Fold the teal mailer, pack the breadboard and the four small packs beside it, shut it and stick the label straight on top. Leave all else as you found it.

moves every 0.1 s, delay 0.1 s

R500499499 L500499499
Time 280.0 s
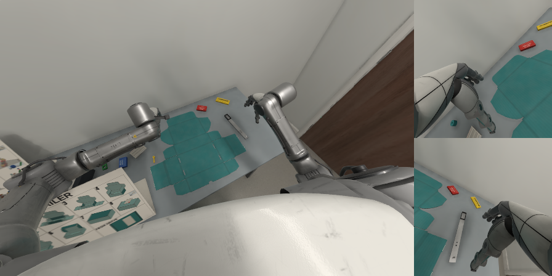C558 R559637377499600500476500597104t509490633i525612635m507613635r489613631e599626282 L437647363500600500524500403104t509510633i525388635m507387635r489387631e381600274 E487558

hold
B499498501
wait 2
B500499501
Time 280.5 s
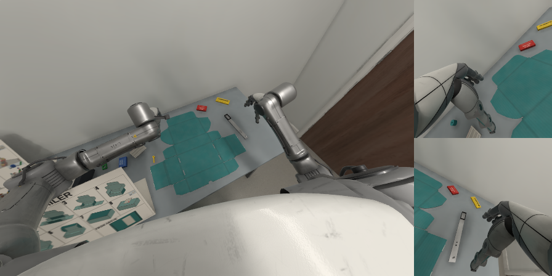C558 R559637377499600499476500597104t509490633i525612635m507613635r489613631e599626282 L437647363500600500524500403104t509510633i525388635m507387635r489387631e381600274 E487558

hold
B499499501
B499499501
B499498501
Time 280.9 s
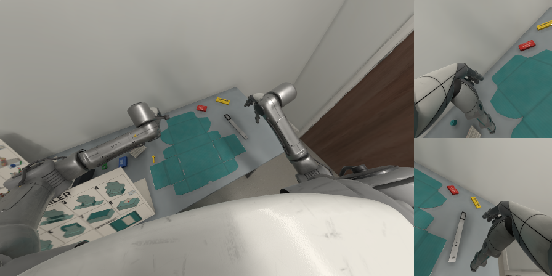C558 R559638377499600499476500597104t509490633i525612635m507613635r489613631e600626282 L437647363500600500524500403104t509510633i525388635m507387635r489387631e381600274 E487558

B499498501
B499497502
hold
B499497502
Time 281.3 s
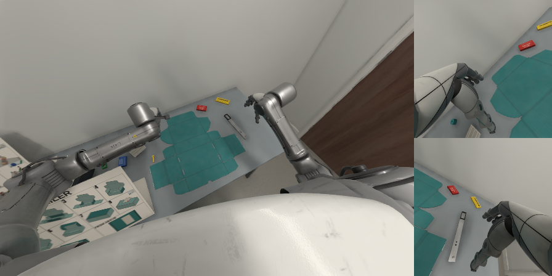C558 R559637377499600499476500597104t509490633i525612635m507613635r489613631e599626282 L437647363500600500524500403104t509510633i525388635m507387635r489387631e381600274 E487558

B498497502
B498496503
B498496502
B498496502
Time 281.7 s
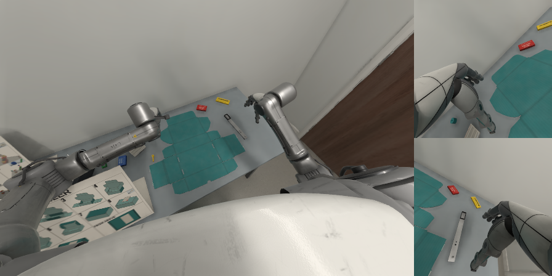C558 R559637377499600499476500597104t509490633i525612635m507613635r489613631e599626282 L437647363500600500524500403104t509510633i525388635m507387635r489387631e381600274 E487558

B498496503
B498495503
B498495503
B498495503
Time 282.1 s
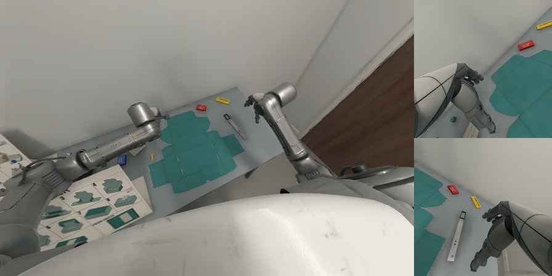C558 R559637377499600499476500597104t509490633i525612635m507613635r489613631e599626282 L437647363500600500524500403104t509510633i525388635m507387635r489387631e381600274 E487558

B498495503
B498495503
B498495504
B498495504
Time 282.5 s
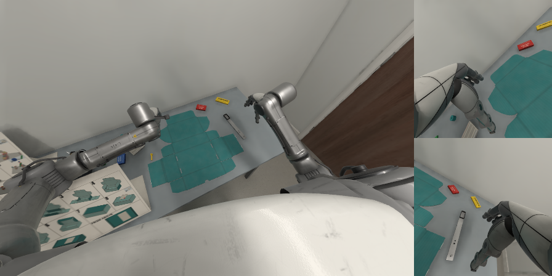C558 R559637377499600499476500597104t509490633i525612635m507613635r489613631e599626282 L437647363500600500524500403104t509510633i525388635m507387635r489387631e381600274 E487558

B498495503
B498495503
B498495503
B498495503
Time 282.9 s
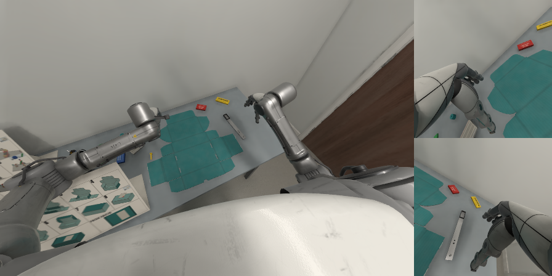C558 R559637377499600499476500597104t509490633i525612635m507613635r489613631e599626282 L437647363500600500524500403104t509510633i525388635m507387635r489387631e381600274 E487558

B497495503
B497495504
B498495504
B498495503
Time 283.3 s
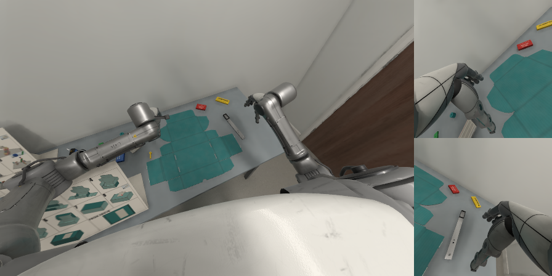C558 R559637377499600499476500597104t509490633i525612635m507613635r489613631e599626282 L437647363500600500524500403104t509510633i525388635m507387635r489387631e381600274 E487558

B498496503
B498496503
B498496502
B498496502
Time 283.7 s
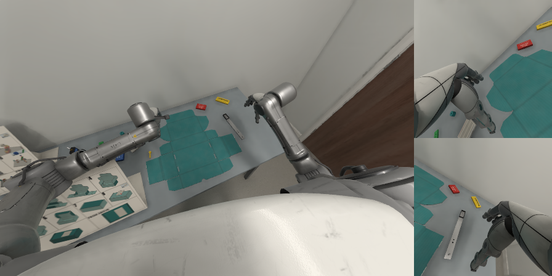C558 R559637377499600499476500597104t509490633i525612635m507613635r489613631e599626282 L437647363500600500524500403104t509510633i525388635m507387635r489387631e381600274 E487558

B499496503
B499496503
B499497502
B499497501
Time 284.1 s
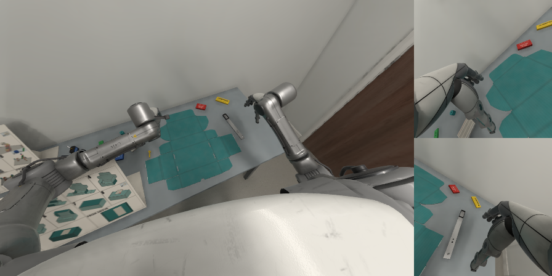C558 R559638377499600499476500597104t509490633i525612635m507613635r489613631e599626282 L437647363500600500524500403104t509510633i525388635m507387635r489387631e381600274 E487558

B499497502
B499498502
B499498501
hold
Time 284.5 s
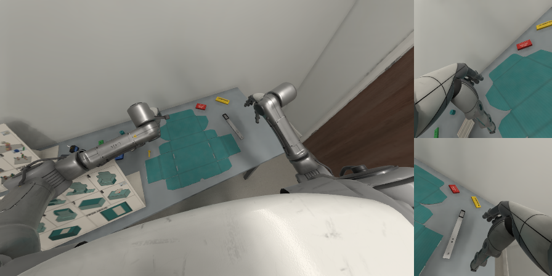C558 R559637377499600499476500597104t509490633i525612635m507613635r489613631e599626282 L437647363500600500524500403104t509510633i525388635m507387635r489387631e381600274 E487558

B499499501
hold
hold
B500499500
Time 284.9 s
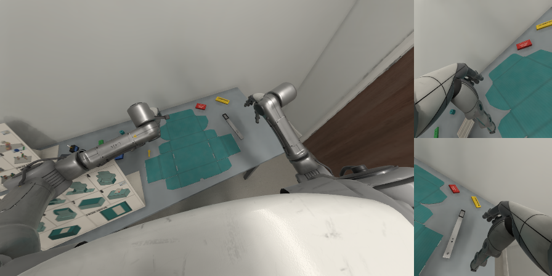C558 R559637377499600499476500597104t509490633i525612635m507613635r489613631e599626282 L437647363500600500524500403104t509510633i525388635m507387635r489387631e381600274 E487558

B498495503
B494485510
B488473518
B484462525
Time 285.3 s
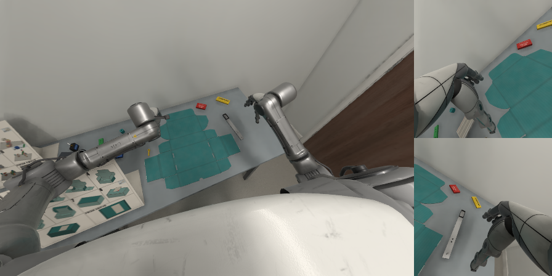C558 R560637376500600499476501597104t509490633i525612635m507613635r489613631e600626281 L438647363500600500524500403104t509510633i525388635m507387635r489387631e382600274 E487558

B480453530
B478446535
B477442538
B476440538
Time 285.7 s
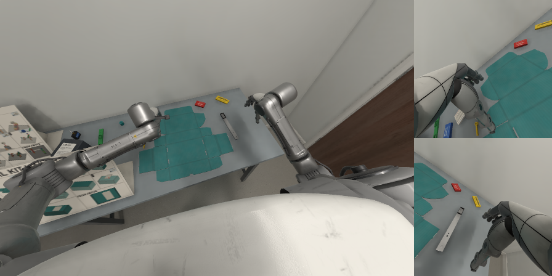C558 R559637377499600500476500597104t509490633i525612635m507613635r489613631e597626281 L437647363500600500524500403104t509510633i525388635m507387635r489387631e379600276 E487558

B476442537
B479447534
B482454530
B485464524
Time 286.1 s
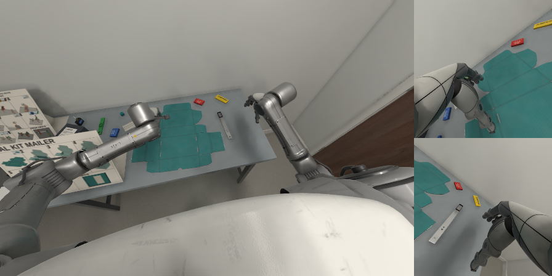C558 R559637377499600500476500597104t509490633i525612635m507613635r489613631e597626282 L436647364500600500524500403104t509510633i525388635m507387635r489387631e378600276 E487558

B489475516
B494487508
hold
hold
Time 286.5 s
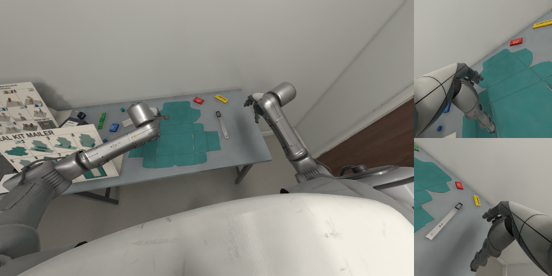C558 R558638377499600499476500597104t509490633i525612635m507613635r489613631e598626283 L436647363500600500524500403104t509510633i525388635m507387635r489387631e379600274 E487558

hold
hold
hold
hold
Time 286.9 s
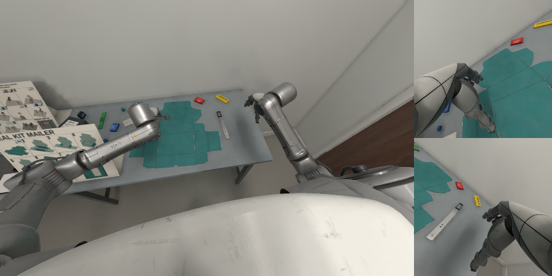C558 R559637377499600499476500597104t509490633i525612635m507613635r489613631e600626282 L437647363500600500524500403104t509510633i525388635m507387635r489387631e381600274 E487558

hold
hold
hold
hold
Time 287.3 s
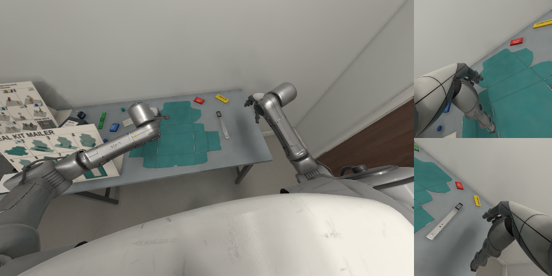C558 R559637377499600499476500597104t509490633i525612635m507613635r489613631e600626282 L437647363500600500524500403104t509510633i525388635m507387635r489387631e381600274 E487558

R500500499 L500500499
R500505499e499506502 L500505499e501506501
R500514499e499515502 L500514499e501515501
R500521499e499521501 L500522499e501522501
R500525499e499523500 L500525499e501524500
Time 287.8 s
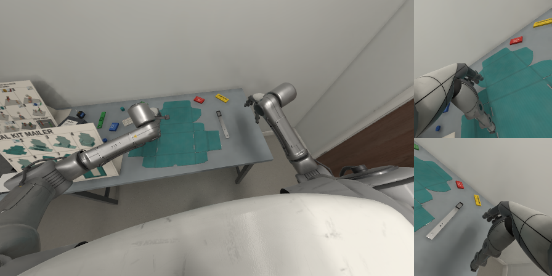C558 R559638377499600500476500597104t509490633i525612635m507613635r489613631e599626282 L437647363500600500524500403104t509510633i525388635m507387635r489387631e381600274 E487558

R500525499e499523500 L500525499e501523500
R499523498e499522501 L500522498e501523500
R499518498e499521502 L500518498e500521501
R500511499e500518505 L500512499e499516502
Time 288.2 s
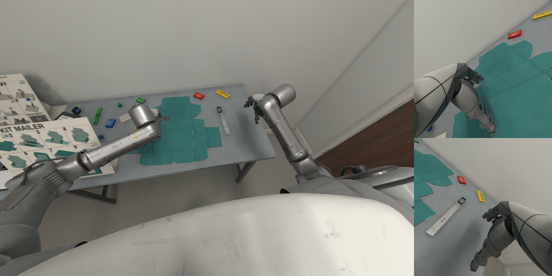C558 R559639377499600499476500597104t509490633i525612635m507613635r489613631e599626281 L437649363500600500524500403104t509510633i525388635m507387635r489387631e381601273 E487558

R500504499
hold
hold
L499500498
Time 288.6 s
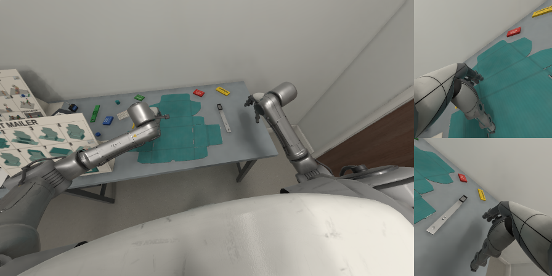C558 R559637377499600499476500597104t509490633i525612635m507613635r489613631e600626282 L437647363500600500524500403104t509510633i525388635m507387635r489387631e381600274 E487558

hold
hold
Ri498500500m499486499r500495501
Ri495500500m498458489r499471498
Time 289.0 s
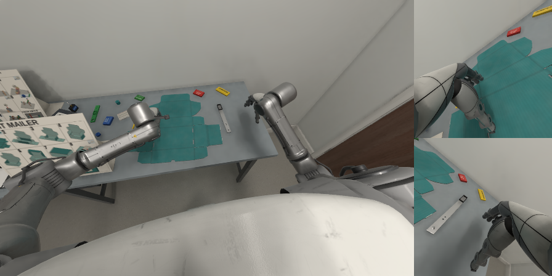C558 R559637377499600499476500597104t509490633i525612635m507613635r489613631e599626282 L437647363500600500524500403104t509510633i525388635m507387635r489387631e381600274 E487558

Ri493500500m500441463r499437474
Ri494500499m501455450r500441447
Rm502481461r504469450
Rr501494473
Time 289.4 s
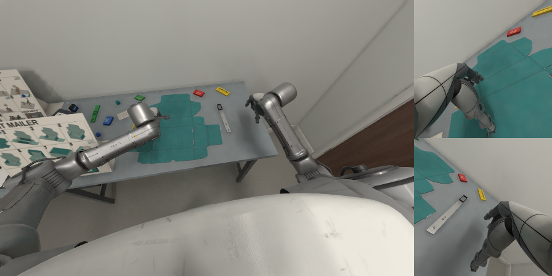C558 R559637377499600499476500597074t509490633i518611635m506551598r488549602e599626282 L437647363500600500524500403104t509510633i525388635m507387635r489387631e381600274 E487558

Rr501498491
Rr500500494
R493501493501500500500t501505501i499500500r500501496 L501500499500503500500t500497501i500503501m500503500r500503500
R478505480504501501500t500506502i500498501m500500499 L504502499500510500500t501495501i500505501m500505500r500505500
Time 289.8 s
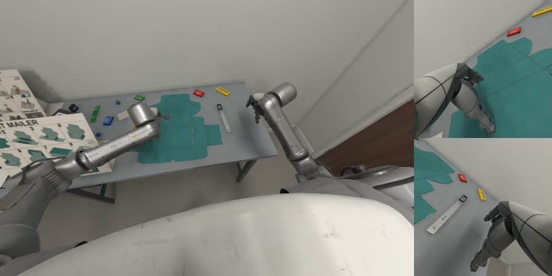C558 R559637377499600499476500597071t509490633i517608636m506547581r489542573e599626282 L437647363500600500524500403104t509510633i525388635m507387635r489387631e381600274 E487558

R464509467507501502500t500501500i500503499 L506504499500516500500t501493500i500507500m500505500r500505500
R458510461509501502500t500502500i500500499 L506505499500519500500t501496500i500503500m500505500r500505500
R457510461509501501500t501505500i500496500 L506505499501519499500t501496499i500504499m500507500r500507500
R458511462508501501500t501509500i500492500 L506506500501519499500t501496500i500504500m500509500
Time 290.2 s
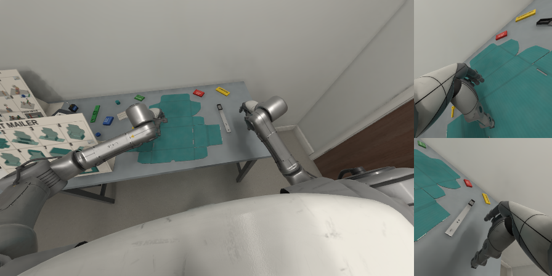C558 R547641366497600508478491597067t509494634i516608635m507547580r489543571e593633270 L439649363499600500504500400092t510503634i525395636m506393635r489393631e379598273 E487558

R459511462508501502500t502510500i500494500 L506506500500519499500t501494500i500506500m500506500r500506500
R459511461508501502500t502509498i500493500 L507506500500519499500t501492500i500508500m500505500r500507500
R459511461508501502500t502509494i500492497 L507505500500519499500t502490500i500510500m500506500r500509500
R459510461508500502500t502507494i500490494e485502460 L507505499500519500500t502490500i500510500m500509500r500510500e495484509
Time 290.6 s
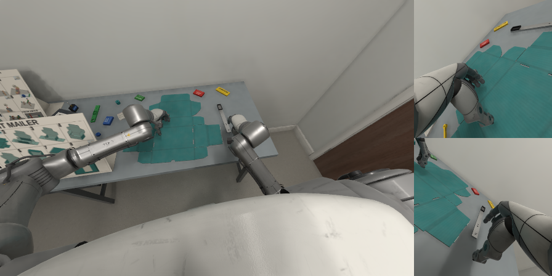C558 R529645350496598520480479596050t511507634i516598636m507547580r489543571e581639251 L442652364500600500476500403077t511496634i525402636m506402635r489402631e376594274 E487558

R459510460508500502500t502505494i500491491e497498468 L507505500500519500500t502490500i500510500m500510500r500511500
R460510460508500502500t501504495i500495494e501497473 L507505500500519499500t502489500i500510500m500511500r500511500
R460510460508501502500t501506495i500496495e503497480 L507505500500519499500t502490501i500510500m500511500r500510500
R461509459507501502500t501508497i500495497e503497487 L507505500500519500500t501491501i500505500m500511500r500505500
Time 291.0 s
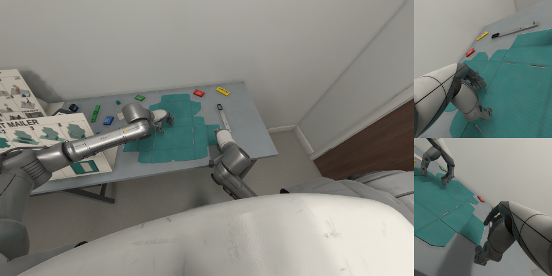C558 R512649335494594532481467593035t514516626i516586627m507547580r489543571e576639235 L445654364500600500450500413051t513483634i525416636m506415635r489416631e374587278 E487558

R461508458507500502500t501507498i500495498e500498489 L508505500500519500500t501491500i500505500m500505500r500505500
R461508459507500503500t500499499i500496499e499499495 L507505500500519499500t501491500i500506500m500505500r500505500
R462509459507500503500t500498500i501496500e494500494 L507506499500518499500t501495500i500508500m500506500r500507500
R462510458508500502500t500499500e487500488 L506508500500515500500t501496500r500508500
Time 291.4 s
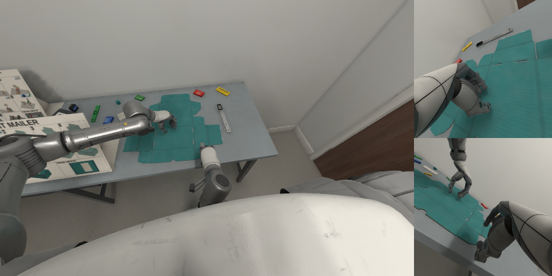C558 R495652318492590543484456589025t515522622i517580624m507547580r489543571e576638230 L447657365500600500428500431030t515471634i525424636m506425635r489424631e375579284 E487558

R468508464506500501500t500503500i500499500e484500487 L505511499500511500500t501496500i500506500m500505500r500505500
R482504480503500501500 L503515499499506500500i500505500m500505500r500505500
R495502494i500498499 L502515495t500494498i500504499m500502499
Ri500499500 L505509487500499500500t501487497i499507498m500504499
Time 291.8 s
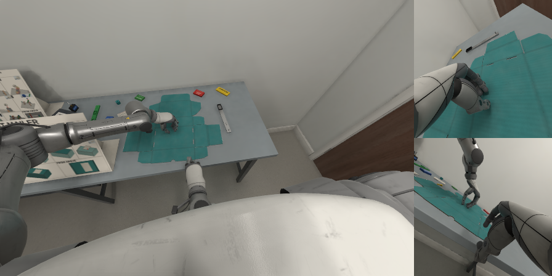C558 R482654305491586551486448584024t515522622i517577624m507547580r489543571e571638226 L449662365501600500417501444017t516466634i525433636m506432635r489432631e378576290 E487558

Rt500501500i500501500 L507509478500497500500t501488497m500503499
Rt500501500i500501500 L508508474t501488496i499506498m500503499
L507507473499497500500t499496499i500502500
L507506473499497500500t499501501i501498501
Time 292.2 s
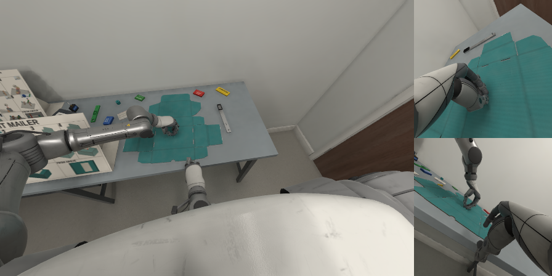C558 R482655305491586551485449584022t515524622i517577623m507547580r489543571e571638226 L451663359500600501418501442000t518453631i523441633m506436634r489434631e376580285 E487558

L507506472t499503501m500499501
L507506472499498500500t498505502i501497502
L505506477t498506502i501497502
L503506485499498501500t498507502i501496502
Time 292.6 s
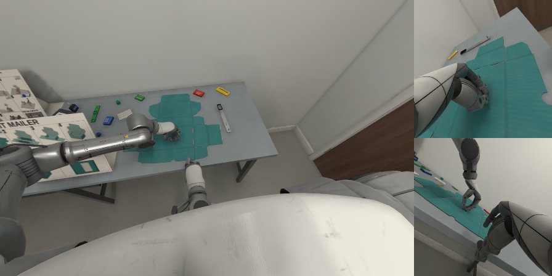C558 R482655305491586551485449585022t515524622i517577623m507547580r489543571e571638226 L454663349501600501420501440000t518454631i524441633m506437633r489434631e373585278 E487558

Lm500499501
L501507496t499506502i501495501
Lt499506502m500498501
hold
Lt499507502
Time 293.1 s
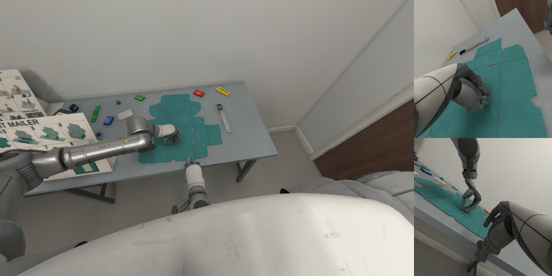C558 R482655305491586551485449585022t515524622i517577623m507547580r489543571e571638226 L454663347500600501421501439003t518456632i524439634m506436634r489434631e372587276 E487558

Li500496502
R502499499
hold
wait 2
R495501513494502499500 L497500504499501500500
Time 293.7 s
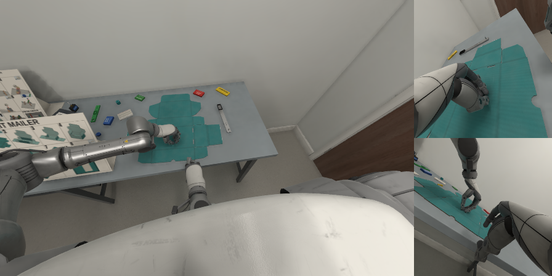C558 R482655305491586551485449584022t515524622i517577623m507547580r489543571e571638226 L455663347501600501421501439003t517457632i524440634m506436634r489434631e372586276 E487558

R489503525488503499500t500504499i500497499r500500499 L494493514499502500500
R486502530485503498500t500501500i500499500r500500501 L490492530500503500500
R487502529484503498500t501504500i501496501r500500501e463505528 L489495540501504500500t500502500
R489503526485503498500t500504500i500497500r500500499e471505540 L491500536501503501500t500502500
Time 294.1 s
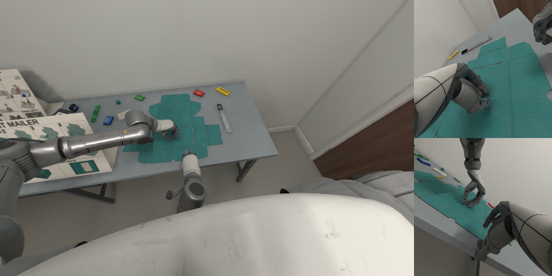C558 R478656314494593536488464593019t516526622i517576623m507547580r489543572e560639229 L452661355501600500419501442012t516463634i524435635m506435635r489434631e373581281 E487558

R491506523487502499500t501510498i502490497m500500497r500500497e479504542 L493505525500502501500
R494514514492501499500t500501500i500499500m500500501r500500499e494503534 L497510512
R498520505497501499500r500500501e508502526 L499513503
R501518502m500500502e510501515 L500514498t500500501i501498501
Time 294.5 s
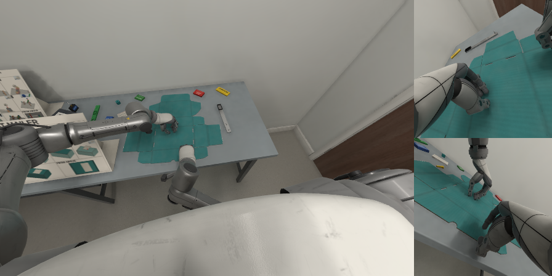C558 R474661321497598521490479597011t517531621i518570623m507547579r489543570e551641244 L449662364501600500417501444013t516464634i524436635m506435635r489434631e377576289 E487558

R500512505
R500506508 Li501497500
R499501510 L499515498500501500500i501496500
R500500511502500501500 Lt500501501i500496501
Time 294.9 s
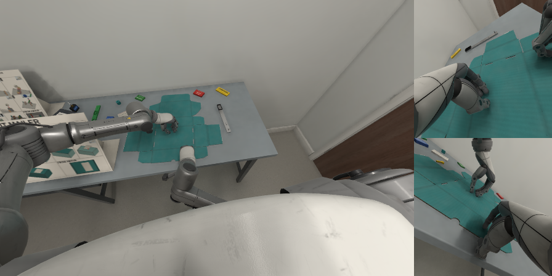C558 R474666324498598521490479597014t516529622i518572623m507547580r489543571e553641250 L449663366500600500417500444012t516464634i525436635m506435635r489434631e378576291 E487558

R500499510504500501500
R501498506508500501500
R501496503512500501500
R501494501509500501500t501506500 Lt499502501
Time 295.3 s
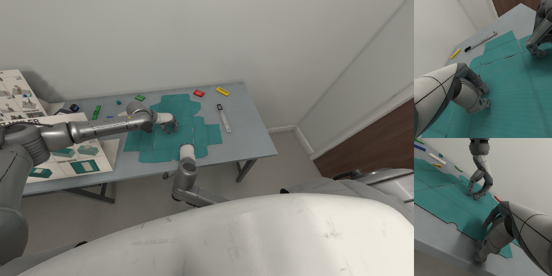C558 R474664327496596529491471595020t515524623i518572623m507547580r489543571e554642251 L449662366500600500417500445013t516463634i525435635m506434635r489434631e378576292 E487558

R501493502t501508499
R500491503 Lt499503501
R500489504499500500500t502509498
R500486506497500500500t502510498e495500509
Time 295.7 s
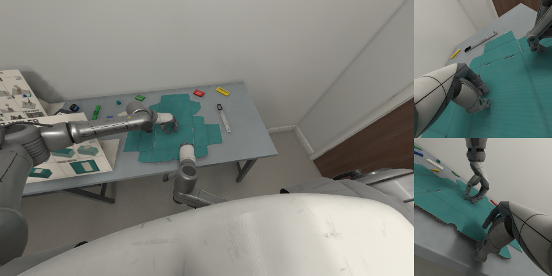C558 R474661327496594533491466594019t515524623i518572623m507547580r489543571e555642251 L449662366500600500417500445013t516463634i525435635m506434635r489434631e378576292 E487558

R500485508494499499500t501504499e495499519 Li501497501
R500484511492500499500t500498500e494498527 Lt499503502
R500485513491500499500e493497531 Lt499504502
R500490509t500497500e495498521
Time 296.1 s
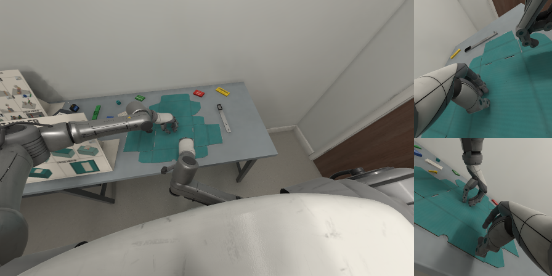C558 R473655331497597525491475596012t517531622i518572623m507547580r489543571e553641258 L449662366500600500417500444012t516463634i525435635m506434635r489434631e378576291 E487558

R500496504 Li500497501
hold
Lt499505501
Rt500500501
Lt499506501
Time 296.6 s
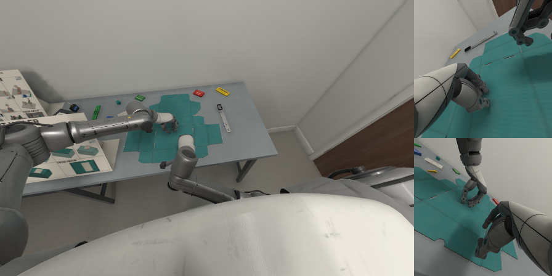C558 R473654332497598522490478597014t516529622i518572623m507547580r489543571e552641263 L449662366500600500417500445013t516464634i525435635m506434635r489434631e378576291 E487558

R500500501
L499515497
R500501501
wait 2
Li500496501
R502500506500496500500e511499513 L498509498
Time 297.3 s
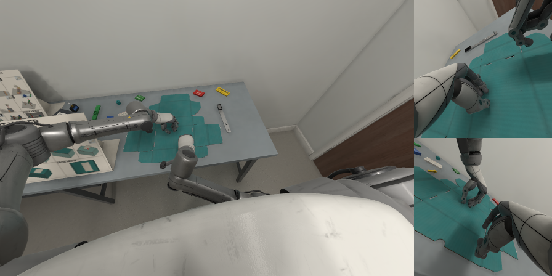C558 R473654332497598522490478597014t516529623i518572623m507547580r489543571e552641263 L449662366500600500417500445013t516464634i525435635m506434635r489434631e378576291 E487558

R506500516500488500500e530495536 L497499499500501500500
R509501523499483500500e542490547 L493494505500506500500t499507501i500496501m500499500
R511500524499481500500e541488540 L488493514501512500500t499504501
R511499522500480501500e539486533 L486494518501516500500t500498499i500501499r500499500
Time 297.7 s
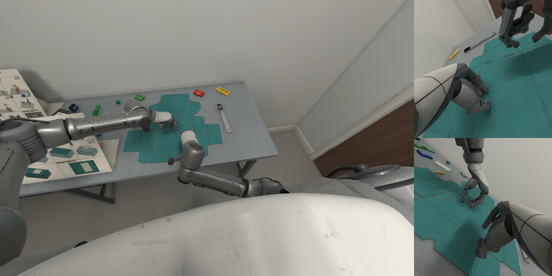C558 R476654338494598520473479594014t516529623i518572623m507547580r489543571e562639273 L447661366500600500413500450021t515469635i525431636m506434635r489434631e378573290 E487558

R511500522500480501500 L485496518500518500500t501496499i500502499
R511500523500480501500 L485497519500518500500
R510500524500480501500 L485499520500518500500i500501500
R510501523500480501500 L486502518499516500500
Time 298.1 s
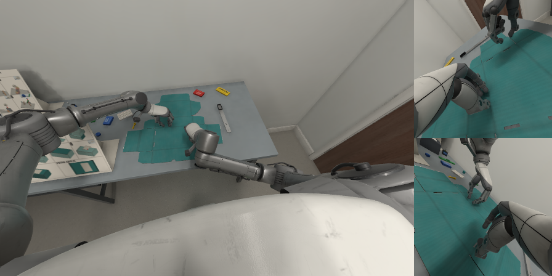C558 R480655348488598518447479582014t516529623i518572623m507547580r489543571e577632287 L440660375501600500404501473017t516466634i525433635m506434635r489433631e384573297 E487558

R510501523500480500500 L489505513499513500500
R510500524500480500500 L494509507500508501500
R510500523499481501500 L498513502
R510500523499481501500 L499513499
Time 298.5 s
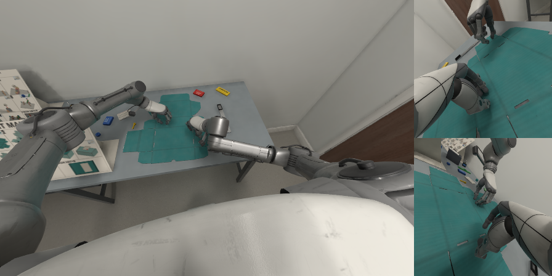C558 R483655357485598514426479564014t516529623i518572623m507547580r489543571e589621300 L435662380501600500401501489015t516465634i525433635m506434635r489433631e395577302 E487558

R510502525499480501500 L499514499
R509503527499480500500
R509502527499480500500
R508501526499481501500
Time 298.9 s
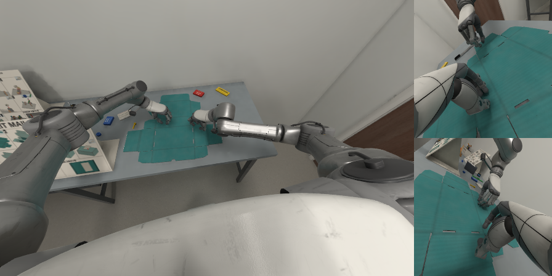C558 R486656368481598509411479540014t516529623i518572623m507547580r489543571e597605317 L435662382500600500401500489016t516465634i525434635m506434635r489433631e397577305 E487558

R508501525499481501500 Lt500501501
R509501524499482500500
R509500525500485499500e481450533 Li500499501m500499501
R507500523500486499500e482481516 Le506505501
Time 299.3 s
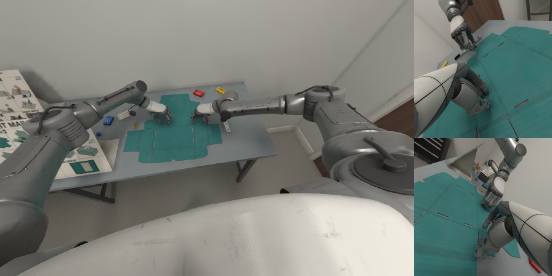C558 R490657378479598503403479515014t516529623i518572623m507547580r489543571e595579335 L435662382500600499401500489015t516465634i525433635m506434635r489433631e397577305 E487558

R506500521499484499500 Lt500502501m500499500
R506499522499482500500
R505500516499486500500
hold
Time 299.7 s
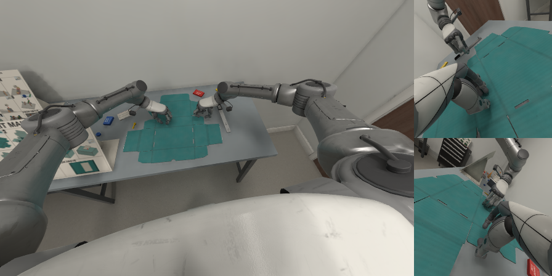C558 R493657387479598499403479493014t516529623i518572623m507547580r489543571e587578338 L435662381500600499401500489016t516465634i525434635m506433635r489433631e397576305 E487558

R499500502 Li500498500
R499500501
hold
Li500498501
Lt499503501
